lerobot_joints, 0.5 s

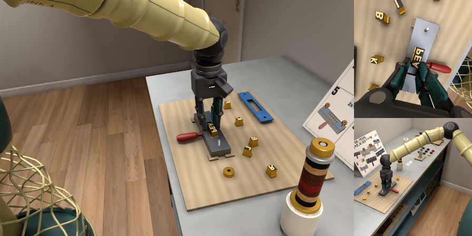R joints 119 17 48 89 122 61 132, 808 -21 53, 0 0 -100, -98 -19 0, 24. Torso joints 580. Camera 747 -606 468, -4 82 -57, 100 -1 -8
{"j1.pos": 118.5, "j2.pos": 17.0, "j3.pos": 47.8, "j4.pos": 89.1, "j5.pos": 122.2, "j6.pos": 61.2, "j7.pos": 132.5, "grip.pos": 22, "t1.pos": 580.0}

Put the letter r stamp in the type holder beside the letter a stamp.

{"j1.pos": 119.4, "j2.pos": 18.2, "j3.pos": 49.0, "j4.pos": 88.2, "j5.pos": 122.2, "j6.pos": 63.7, "j7.pos": 126.3, "grip.pos": 41, "t1.pos": 580.0}
